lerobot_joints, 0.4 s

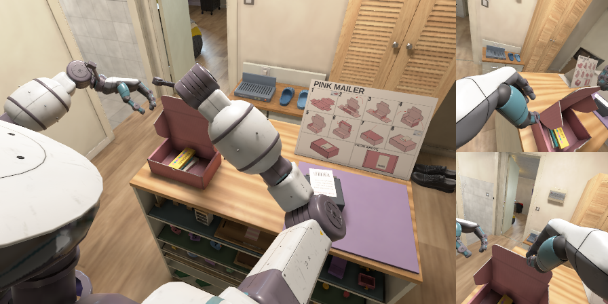R joints 89 16 -48 114 28 -88 64, 734 139 1186, 27 39 -88, 94 10 33, 0, tips 21 49 152, 30 63 155, 6 63 154. L joints 76 64 -39 87 114 -64 19, 758 367 1086, -20 -77 -61, -98 17 11, 34, tips 21 -31 153, 30 -85 155, 6 -85 154. Torso joints 451. Base. Camera 78 -266 1649, 67 29 -68, 38 -93 -3
{"right_j1.pos": 88.6, "right_j2.pos": 15.8, "right_j3.pos": -47.8, "right_j4.pos": 114.4, "right_j5.pos": 28.4, "right_j6.pos": -88.2, "right_j7.pos": 63.9, "right_grip.pos": 0, "right_thumb_x.pos": 21.3, "right_thumb_y.pos": 49.5, "right_thumb_z.pos": 152.5, "right_index_x.pos": 29.9, "right_index_y.pos": 63.0, "right_index_z.pos": 154.8, "right_middle_x.pos": 6.0, "right_middle_y.pos": 63.4, "right_middle_z.pos": 154.2, "left_j1.pos": 76.3, "left_j2.pos": 64.4, "left_j3.pos": -38.7, "left_j4.pos": 86.8, "left_j5.pos": 114.4, "left_j6.pos": -64.0, "left_j7.pos": 19.3, "left_grip.pos": 28, "left_thumb_x.pos": 21.5, "left_thumb_y.pos": -30.9, "left_thumb_z.pos": 153.1, "left_index_x.pos": 30.0, "left_index_y.pos": -85.0, "left_index_z.pos": 154.7, "left_middle_x.pos": 5.7, "left_middle_y.pos": -85.3, "left_middle_z.pos": 154.3, "t1.pos": 450.9, "forward.pos": 0.0, "left.pos": 0.0, "turn_left.pos": 0.0}

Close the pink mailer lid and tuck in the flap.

{"right_j1.pos": 87.3, "right_j2.pos": 16.3, "right_j3.pos": -49.1, "right_j4.pos": 118.8, "right_j5.pos": 27.3, "right_j6.pos": -90.6, "right_j7.pos": 66.4, "right_grip.pos": 0, "right_thumb_x.pos": 22.1, "right_thumb_y.pos": 54.0, "right_thumb_z.pos": 151.1, "right_index_x.pos": 29.2, "right_index_y.pos": 57.0, "right_index_z.pos": 152.5, "right_middle_x.pos": 6.1, "right_middle_y.pos": 61.2, "right_middle_z.pos": 153.4, "left_j1.pos": 76.5, "left_j2.pos": 64.3, "left_j3.pos": -38.7, "left_j4.pos": 86.7, "left_j5.pos": 114.3, "left_j6.pos": -64.1, "left_j7.pos": 19.4, "left_grip.pos": 28, "left_thumb_x.pos": 21.3, "left_thumb_y.pos": -30.8, "left_thumb_z.pos": 153.8, "left_index_x.pos": 29.7, "left_index_y.pos": -85.0, "left_index_z.pos": 155.1, "left_middle_x.pos": 6.2, "left_middle_y.pos": -85.5, "left_middle_z.pos": 154.1, "t1.pos": 449.6, "forward.pos": 0.0, "left.pos": 0.0, "turn_left.pos": 0.0}
